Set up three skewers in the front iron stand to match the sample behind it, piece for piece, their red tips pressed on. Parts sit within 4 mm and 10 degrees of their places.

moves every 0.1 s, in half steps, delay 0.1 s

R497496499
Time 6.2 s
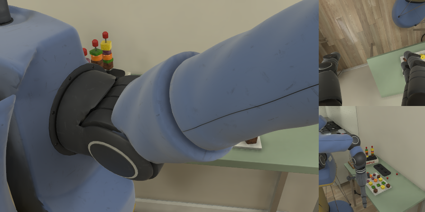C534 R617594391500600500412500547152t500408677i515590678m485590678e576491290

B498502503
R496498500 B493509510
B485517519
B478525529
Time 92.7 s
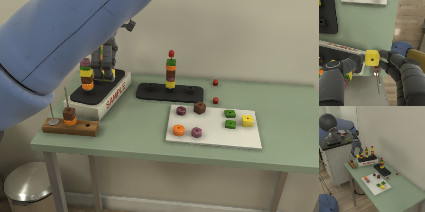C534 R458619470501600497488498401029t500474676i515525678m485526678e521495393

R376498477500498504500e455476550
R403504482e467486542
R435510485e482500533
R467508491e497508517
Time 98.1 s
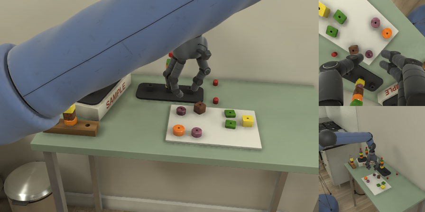C534 R530637480497600499408497460041t500468677i515531678m485531678e542519375

R618514515501536497500e510524515
R611528514500532496500e511532523
R598550511500530496500e513542532
R571562508500524496500
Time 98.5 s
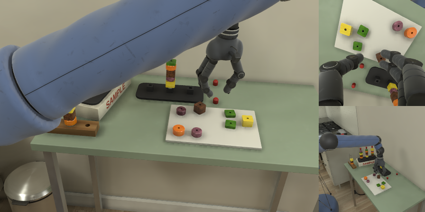C534 R555642483496600499401496485041t500468677i515531678m485531678e544525379

R535560503501516497500
R511542499503508496500
R501516497
hold
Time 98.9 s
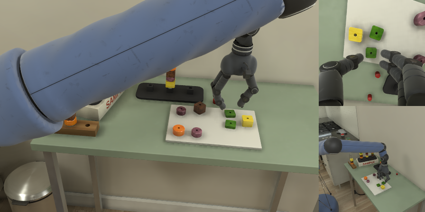C534 R562654484497600500400497495041t500468677i515531678m485531678e546530381

hold
hold
R499516498
R499534498
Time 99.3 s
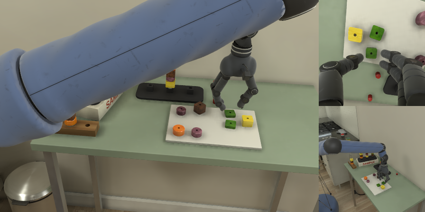C534 R562654484498600500400498495041t500468677i515531678m485531678e546531381

R499536498
R499526498500500500500
R497512499
R496506497
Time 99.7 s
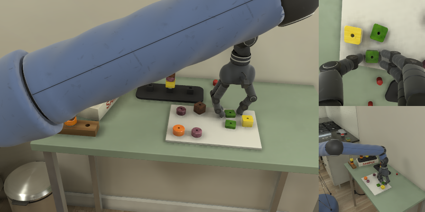C534 R563661484498600500400498495040t500468676i515531678m485531678e547533383

hold
hold
Rt500507500i500491500m500492500
Rt500501500i500498500m500499500
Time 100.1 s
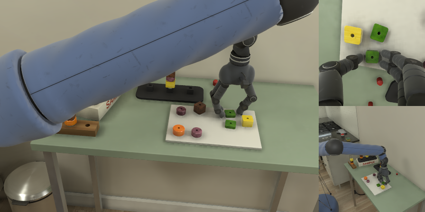C534 R563661485499600500400499495038t500469676i515530678m485529678e547533383

Rt500504499i500496499m500497499
Rt500506499i500497499m500497499
hold
hold
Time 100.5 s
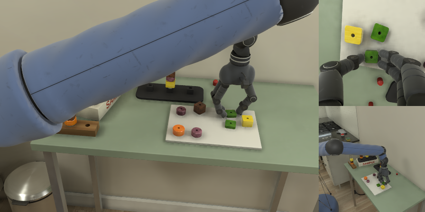C534 R563661485499600500400499495031t500471676i515525677m485525677e547533383

hold
R494474496
R491442495
R475408494501498502500i500497499
R455390490500494500500t500504499m500497499
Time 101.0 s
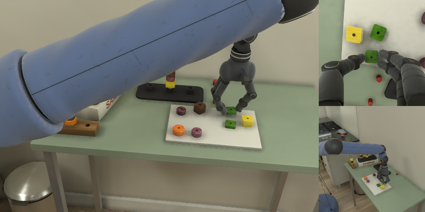C534 R562654484498600500400498495031t500472676i515525678m485526677e545529380

R430394489498486501500
R412408487498476501500
R397430483498468501500
R387444481498464501500
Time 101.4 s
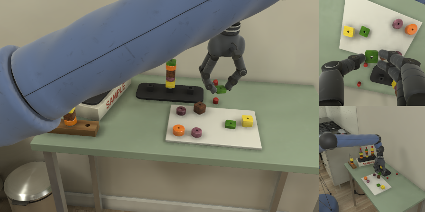C534 R546632482499600501402499481030t500473676i515525677m485525677e541517374

R380456480498460501500
R375462480498458501500
R375472480499456503500
R373478481499456503500
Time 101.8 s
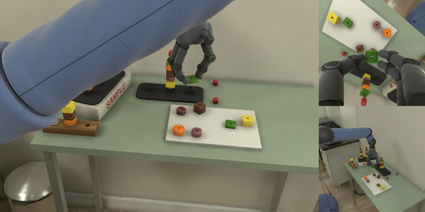C534 R520624478500600500412500453030t500473676i515525677m485525677e536508373

R372484479497454504500e483478519
R372488479497454504500e481478525
R372492479499454503500e478476528
R370494478499454503500e472474533
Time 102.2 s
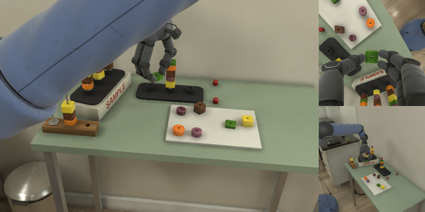C534 R493621474500600498433499426030t500473676i515525677m485525677e531501378

R370496478499456503500e469474537
R371498480499456503500e467472542
R371496480499458503500
R372498479499462503500
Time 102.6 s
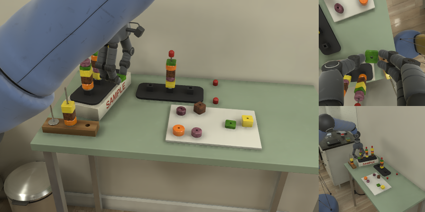C534 R465621470501600498461498408030t500473676i515525677m485525677e520492388

R374498478499466503500e465486552
R381498479500470504500e481510558
R405506483500476504500e489516552
R435512489500486504500e497520544
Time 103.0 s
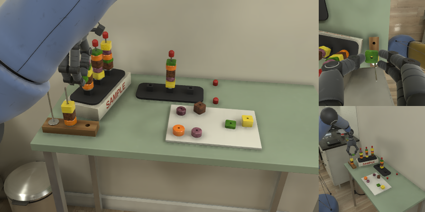C534 R439621466501600498484498401030t500473676i515525677m485525677e512489401

R463508493499494503500e507522528
hold
R494498496
hold
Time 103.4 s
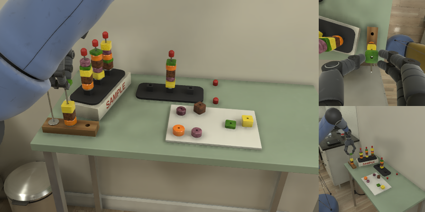C534 R433623465501600498489498401030t500473676i515525677m485525677e512491404

R496498497501500502500
R496504500
R495510498
R495516498
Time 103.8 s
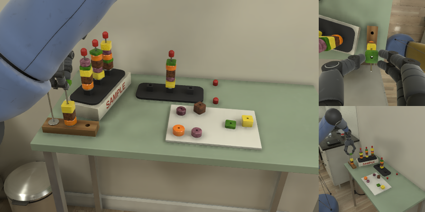C534 R432624465499600498489498401030t500473676i515525677m485525677e512492405

R497522499
R499540498
R498558496
R496554497
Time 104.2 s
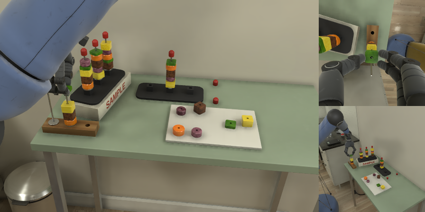C534 R432632465500600498489498401030t500473676i515525677m485525677e512495411

R496538497
R498516496
R498502496
hold
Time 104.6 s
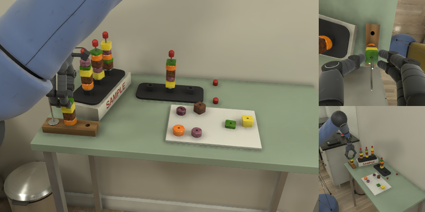C534 R432639465500600498489498401030t500473676i515525677m485525677e511497414

hold
Rt500503499i500498500m500498500
Rt500501500i500499500m500499500
Rt500499500i500501500m500501500
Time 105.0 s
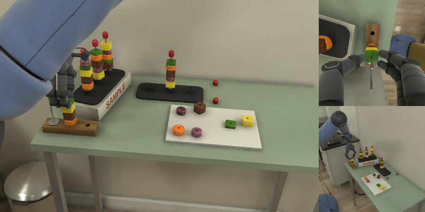C534 R432639465500600498489498401031t500473676i515526678m485526677e512497414

Rt500498500i500502500m500502500
Rt500497500i500503500m500503500
hold
Rt500498500i500503500m500502500
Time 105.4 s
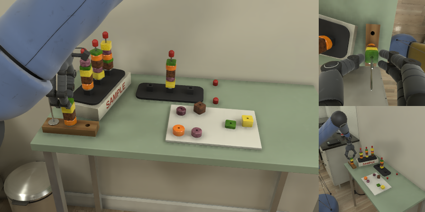C534 R432639465500600498489498401037t500469676i515529678m485529678e512497414

Rt500498500m500502500
R497494499i500502500
R497474499
R502448499m500501500e510488469
R523430502e522490449
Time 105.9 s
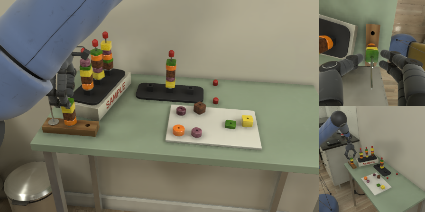C534 R432635465499600498489498401040t500468676i515531678m485530678e512495411

R551428509e533496435
R582450518e543512437
R605480525e549528445
R614496530e547536455
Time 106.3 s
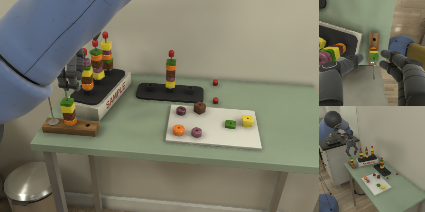C534 R446623468499600498489498401041t500468676i515531678m485531678e522497396

R616500529e544536461
R615500527e537534467
R614502525e531532472
R614508525e527530478
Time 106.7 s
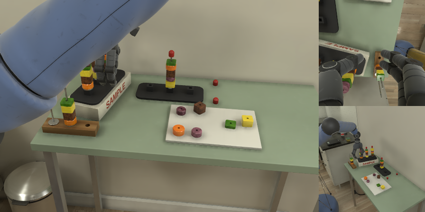C534 R472624475498600498489497401041t500468676i515531678m485531678e531505387

R615512527e524528484
R615520527e520530491
R611528524e519532498
R607540524e518534505
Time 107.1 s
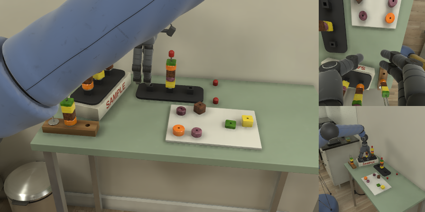C534 R497627481498600497489497401041t500468676i515531678m485531678e536512384

R600554523e518536514
R584574518e518544520
R561586513e518548524
R536582505e514544524
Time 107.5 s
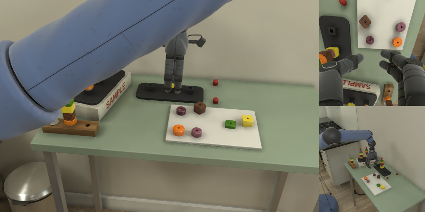C534 R517641486498600497489497401041t500468676i515531678m485531678e539520387

R514564502e509534520
R502534499e506522513
Re504512505
hold
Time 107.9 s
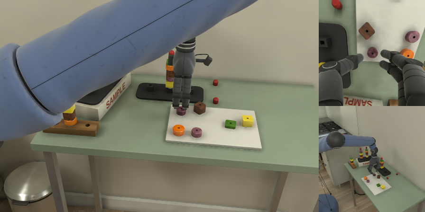C534 R521653487499600497489497401041t500468676i515531678m485531678e541524389

hold
R501518497t500502500i500497500m500497500
R501538497499498498500i500499500m500499500
R501540497t500504499i500497499m500497499
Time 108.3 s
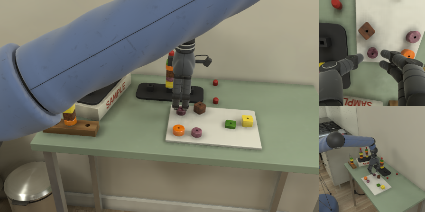C534 R521656486500600497489497401039t500469676i515530678m485530678e541525391

R499528498t500500501i500499500m500500501
R496512497t500502500i500498500m500498500
Rt500500501m500499501
Rt500501500m500498500
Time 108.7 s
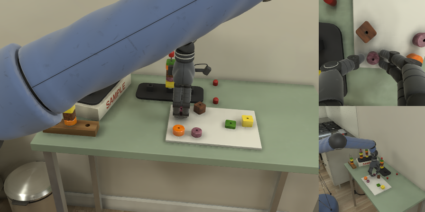C534 R521661487500600497490497401035t500471676i515528678m485528678e541527392

Rt500504499i500497499m500497499
Rt500503501i500497501m500496500
R498500496t500503501i500496501m500496500
Rt500503501i500496501m500496501
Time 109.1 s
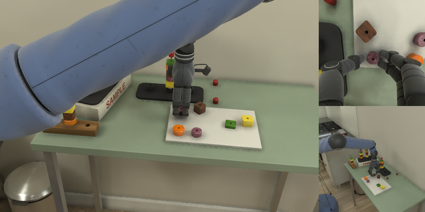C534 R521661487500600498490498401029t500473676i515525678m485525678e541527392

Rt500505500i500495500m500495500
Rt500505500i500494500m500495500
Rt500501500i500499500m500498500
Rt500504499i500497499m500497499
